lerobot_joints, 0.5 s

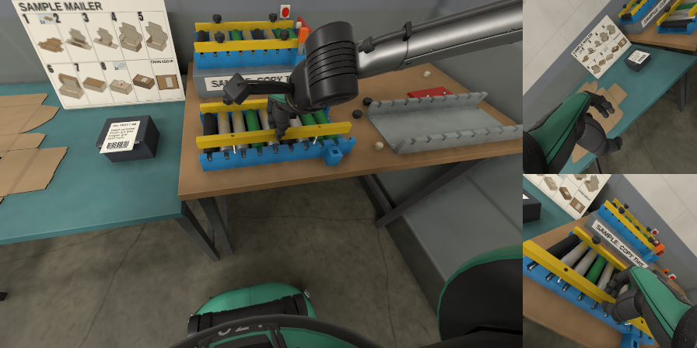R joints -39 133 54 133 64 -65 91, 461 -112 955, 6 -2 -100, 100 2 6, 10, tips 15 35 124, 23 60 125, 6 60 125, -11 43 56, -22 42 51. L joints 141 123 -85 108 97 -101 -23, 274 559 1063, 1 0 -100, -98 19 -1, 46, tips 15 -16 124, 24 -78 126, 7 -77 125, -10 -40 66, -22 -39 59. Torso joints 204. Base. Head -10 45. Camera 153 -14 1241, 56 -12 -82, -17 -98 3
{"right_j1.pos": -39.0, "right_j2.pos": 132.9, "right_j3.pos": 54.3, "right_j4.pos": 133.4, "right_j5.pos": 64.2, "right_j6.pos": -65.0, "right_j7.pos": 90.5, "right_grip.pos": 10, "right_thumb_x.pos": 15.4, "right_thumb_y.pos": 35.3, "right_thumb_z.pos": 124.1, "right_index_x.pos": 22.7, "right_index_y.pos": 60.3, "right_index_z.pos": 125.0, "right_middle_x.pos": 6.2, "right_middle_y.pos": 60.3, "right_middle_z.pos": 124.7, "right_ring_x.pos": -10.5, "right_ring_y.pos": 42.9, "right_ring_z.pos": 55.7, "right_little_x.pos": -22.3, "right_little_y.pos": 42.2, "right_little_z.pos": 50.6, "left_j1.pos": 141.5, "left_j2.pos": 122.6, "left_j3.pos": -85.3, "left_j4.pos": 107.9, "left_j5.pos": 97.0, "left_j6.pos": -100.6, "left_j7.pos": -22.6, "left_grip.pos": 48, "left_thumb_x.pos": 15.2, "left_thumb_y.pos": -16.3, "left_thumb_z.pos": 124.3, "left_index_x.pos": 24.4, "left_index_y.pos": -77.7, "left_index_z.pos": 125.8, "left_middle_x.pos": 6.5, "left_middle_y.pos": -77.0, "left_middle_z.pos": 125.1, "left_ring_x.pos": -9.7, "left_ring_y.pos": -40.0, "left_ring_z.pos": 66.0, "left_little_x.pos": -21.6, "left_little_y.pos": -38.7, "left_little_z.pos": 59.3, "t1.pos": 204.0, "forward.pos": 0.0, "left.pos": 0.0, "turn_left.pos": 0.0, "pan.pos": -10.0, "tilt.pos": 44.9}

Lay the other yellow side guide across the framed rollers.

{"right_j1.pos": -39.4, "right_j2.pos": 133.2, "right_j3.pos": 54.0, "right_j4.pos": 133.3, "right_j5.pos": 63.6, "right_j6.pos": -64.8, "right_j7.pos": 90.9, "right_grip.pos": 0, "right_thumb_x.pos": 20.0, "right_thumb_y.pos": 65.3, "right_thumb_z.pos": 109.9, "right_index_x.pos": 20.7, "right_index_y.pos": 44.9, "right_index_z.pos": 118.8, "right_middle_x.pos": 5.4, "right_middle_y.pos": 46.5, "right_middle_z.pos": 118.1, "right_ring_x.pos": -10.7, "right_ring_y.pos": 43.0, "right_ring_z.pos": 55.3, "right_little_x.pos": -21.9, "right_little_y.pos": 42.2, "right_little_z.pos": 50.8, "left_j1.pos": 141.5, "left_j2.pos": 122.6, "left_j3.pos": -85.3, "left_j4.pos": 107.8, "left_j5.pos": 97.0, "left_j6.pos": -100.6, "left_j7.pos": -22.6, "left_grip.pos": 48, "left_thumb_x.pos": 15.4, "left_thumb_y.pos": -16.9, "left_thumb_z.pos": 124.3, "left_index_x.pos": 24.4, "left_index_y.pos": -77.8, "left_index_z.pos": 125.8, "left_middle_x.pos": 6.5, "left_middle_y.pos": -76.9, "left_middle_z.pos": 125.1, "left_ring_x.pos": -9.7, "left_ring_y.pos": -40.0, "left_ring_z.pos": 65.9, "left_little_x.pos": -21.3, "left_little_y.pos": -38.8, "left_little_z.pos": 58.6, "t1.pos": 204.0, "forward.pos": -0.3, "left.pos": 0.3, "turn_left.pos": 0.0, "pan.pos": -10.1, "tilt.pos": 44.9}
